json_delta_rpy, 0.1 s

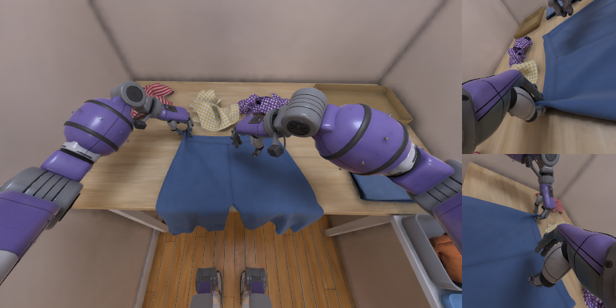R 437 -47 902, 0 0 -100, 64 77 0, 45, tips 15 17 124, 24 77 125, 6 77 125, -10 40 66. L 558 179 827, 0 0 -100, -42 91 0, 0, tips 17 -44 122, 24 -57 126, 6 -53 124, -10 -43 56. Base. Head 0 57. Camera 151 0 1314, 54 0 -84, 0 -100 0

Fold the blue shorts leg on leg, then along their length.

{"left": {"position": {"x": 2.0, "y": -0.9, "z": 0.0}}, "base": {"forward": -1.6, "left": 1.1, "turn_left": 0.0}}
